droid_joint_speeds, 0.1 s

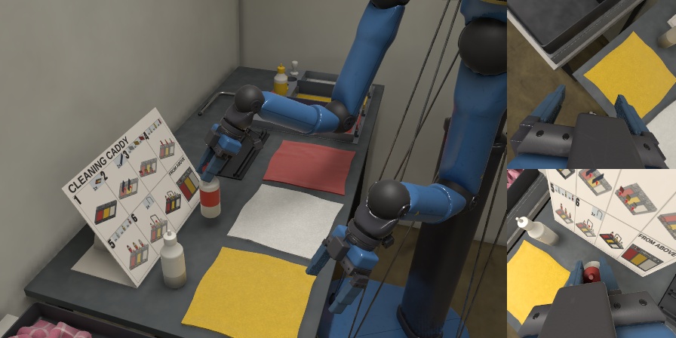R joints -18 15 104 -3 -84 5, 608 -54 1003, 56 13 -82, 22 -97 0, 30. L joints 30 -11 132 11 -92 -18, 417 360 978, 50 7 -86, 14 -99 0, 94. Torso joints 740. Base. Camera 689 977 1708, -17 -81 -56, -98 20 0

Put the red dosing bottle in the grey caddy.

[0.18, -0.31, 0.45, -0.14, -0.16, 0.20, 1.00, 0.01, 0.01, -0.01, 0.01, 0.00, -0.01, 0.00, 0.000, 0.000, 0.000, 0.00]
